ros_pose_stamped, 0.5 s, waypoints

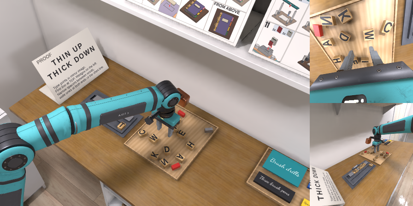R 712 -344 76, 0 1 -100, 13 99 1, 46. Base. Camera 13 -717 1137, 57 34 -75, 52 -85 1
pose: {position: {x: 0.7119, y: -0.3443, z: 0.0764}, orientation: {x: 0.065, y: 0.998, z: 0.003, w: 0.001}}
gripper: {position: 0.0463}
base: {forward: 0.0000, left: 0.0000, turn_left: 0.000}

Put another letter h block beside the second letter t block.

pose: {position: {x: 0.7359, y: -0.4584, z: 0.0612}, orientation: {x: 0.078, y: 0.997, z: 0.001, w: -0.001}}
